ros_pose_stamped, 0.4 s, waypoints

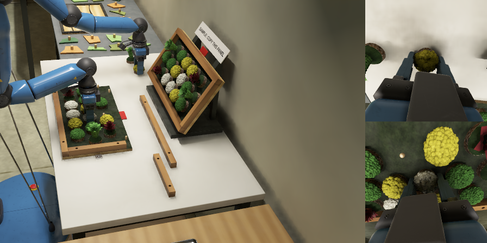R 342 -149 31, 1 0 -100, 1 -100 0, 51. L 636 254 19, 0 0 -100, 0 -100 0, 55. Base. Camera 172 -1651 1027, 29 78 -55, 95 -30 8
right_pose: {position: {x: 0.3416, y: -0.1488, z: 0.0312}, orientation: {x: -1.000, y: -0.003, z: -0.003, w: 0.001}}
right_gripper: {position: 0.0513}
left_pose: {position: {x: 0.6362, y: 0.2541, z: 0.0192}, orientation: {x: -1.000, y: -0.002, z: -0.001, w: 0.001}}
left_gripper: {position: 0.0550}
base: {forward: 0.0000, left: 0.0000, turn_left: 0.000}

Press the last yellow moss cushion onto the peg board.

right_pose: {position: {x: 0.3427, y: -0.1487, z: 0.0232}, orientation: {x: -1.000, y: -0.001, z: 0.000, w: 0.001}}
right_gripper: {position: 0.0396}
left_pose: {position: {x: 0.6391, y: 0.2547, z: 0.0181}, orientation: {x: -1.000, y: -0.002, z: 0.000, w: 0.001}}
left_gripper: {position: 0.0396}
base: {forward: 0.0000, left: 0.0001, turn_left: 0.000}
